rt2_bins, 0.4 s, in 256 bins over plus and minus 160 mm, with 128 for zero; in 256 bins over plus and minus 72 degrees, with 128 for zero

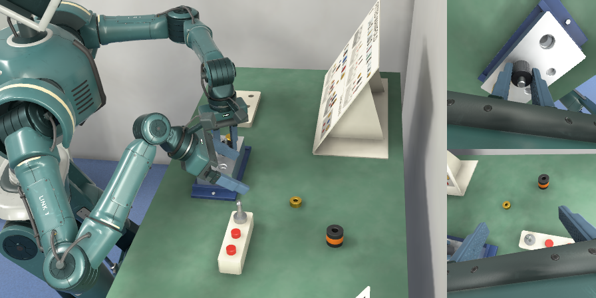R 467 -265 1035, 76 9 -64, 11 -99 0, 110. L 447 -41 942, 0 0 -100, -97 -25 0, 28. Base. Camera 460 -1264 1799, -1 82 -58, 100 -4 -8

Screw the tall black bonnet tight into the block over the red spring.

0 128 128 128 128 128 128 0 128 128 128 128 127 45 217 128 128 128
